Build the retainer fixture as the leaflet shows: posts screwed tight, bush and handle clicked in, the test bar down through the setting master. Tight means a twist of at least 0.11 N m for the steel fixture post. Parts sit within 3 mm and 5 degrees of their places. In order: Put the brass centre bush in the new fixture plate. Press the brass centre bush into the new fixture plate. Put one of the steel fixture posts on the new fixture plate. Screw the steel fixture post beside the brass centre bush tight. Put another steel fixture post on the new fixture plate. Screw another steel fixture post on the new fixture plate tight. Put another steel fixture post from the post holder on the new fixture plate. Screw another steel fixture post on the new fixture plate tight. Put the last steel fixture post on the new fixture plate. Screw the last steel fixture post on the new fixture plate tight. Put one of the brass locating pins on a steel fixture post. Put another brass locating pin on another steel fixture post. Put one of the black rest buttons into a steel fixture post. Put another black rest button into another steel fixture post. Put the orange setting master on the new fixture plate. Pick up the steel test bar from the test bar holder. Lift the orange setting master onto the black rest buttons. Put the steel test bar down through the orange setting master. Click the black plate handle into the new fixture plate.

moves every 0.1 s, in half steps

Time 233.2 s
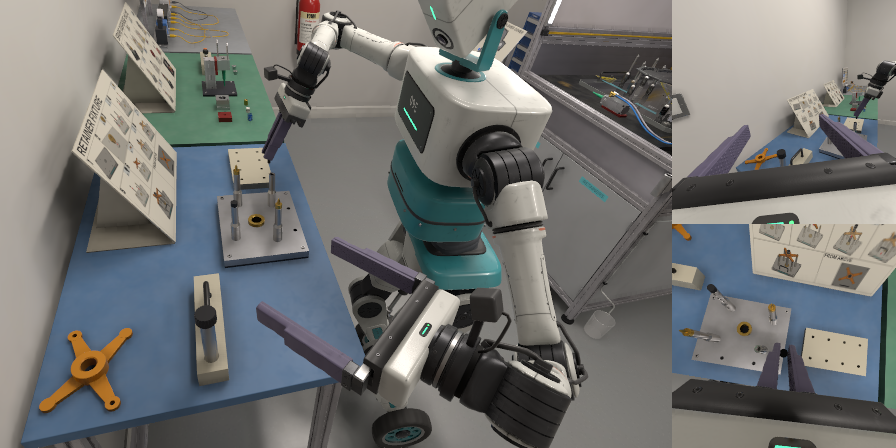C539 R469636479463592486465500594015e504577563 L499588336418507557557498582128e597631337

R519490436500482500500e468486458
R511500459498490499500
R506504481
R502502495
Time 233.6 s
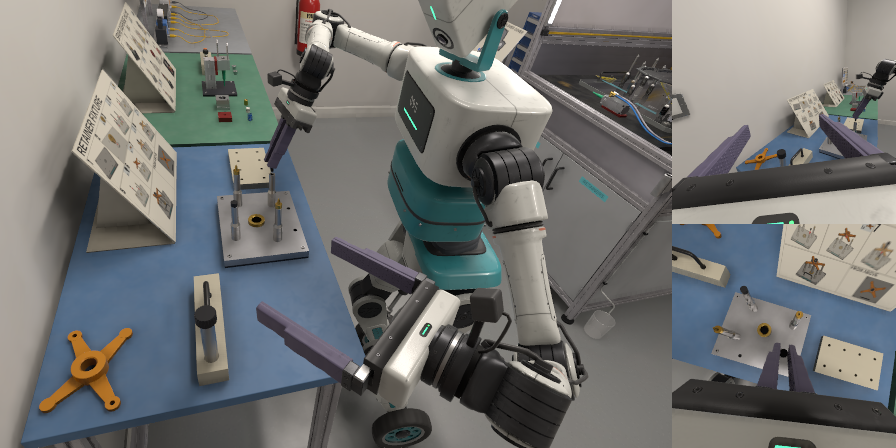C539 R472635470465592483457500590015e499575556 L499588336418507557557498582128e597631337

R501500498
hold
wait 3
R500502500
R500508500502500501500
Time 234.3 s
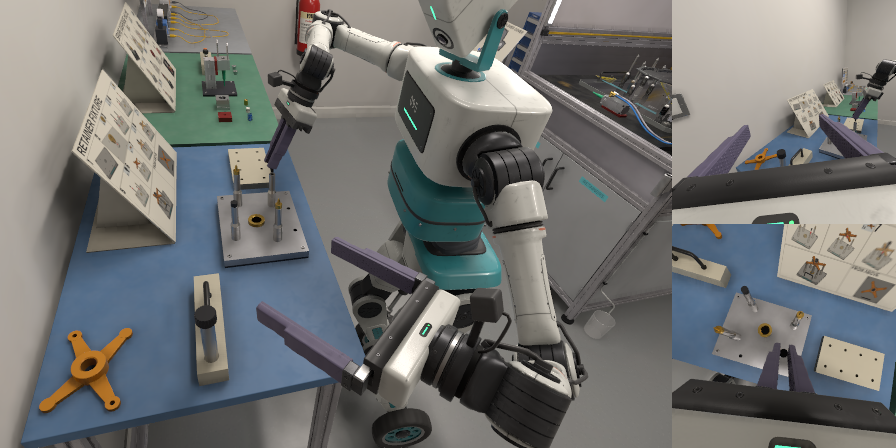C539 R472636469465592483456500590015e499575556 L499588336418507557557498582128e597631337

R500512500
R500512500
R500512500
R500512500
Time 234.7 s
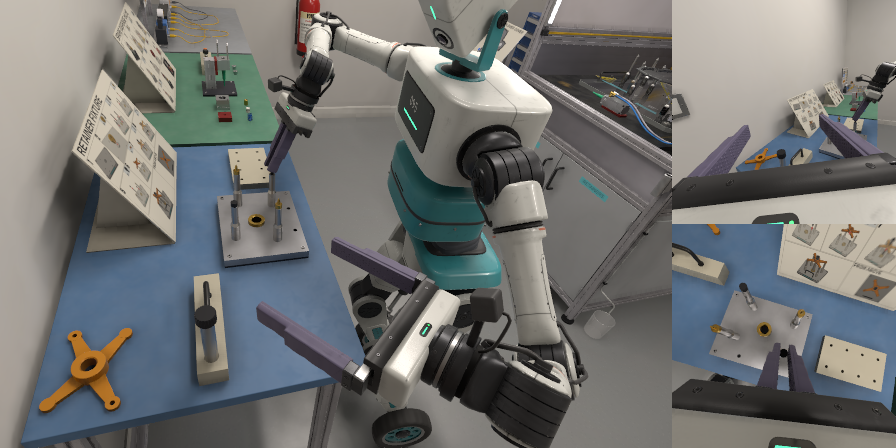C539 R472638469465592483456500590015e499576556 L499588336418507557557498582128e597631337

R500510500
R499510502
R499510502
R500510500
